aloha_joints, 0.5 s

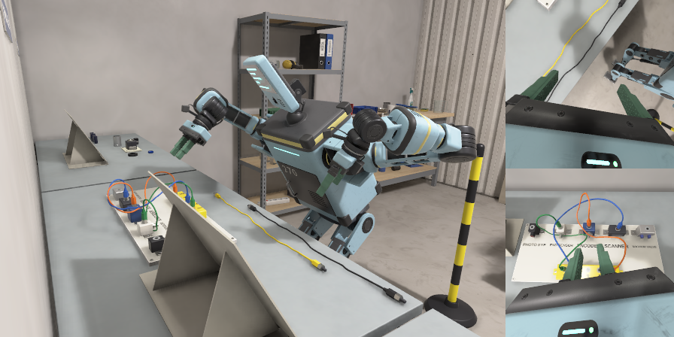R joints 153 19 -101 96 -106 75 67, 617 -36 1078, 72 3 -69, 18 -97 15, 27. L joints 89 116 -35 127 -44 80 -44, 313 393 1035, 20 -43 -88, -90 -43 1, 110. Torso joints 327. Base. Camera 1016 1109 1354, -51 -82 -27, -85 52 1
[1.555, 2.028, -0.615, 2.215, -0.769, 1.399, -0.776, 1.00, 2.676, 0.327, -1.755, 1.684, -1.857, 1.312, 1.174, 0.24, 0.327, 0.000, 0.000, 0.000]

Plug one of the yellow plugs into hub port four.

[1.555, 2.029, -0.617, 2.215, -0.770, 1.399, -0.777, 1.00, 2.708, 0.383, -1.587, 1.688, -1.509, 1.592, 0.660, 0.24, 0.328, 0.000, 0.000, 0.000]
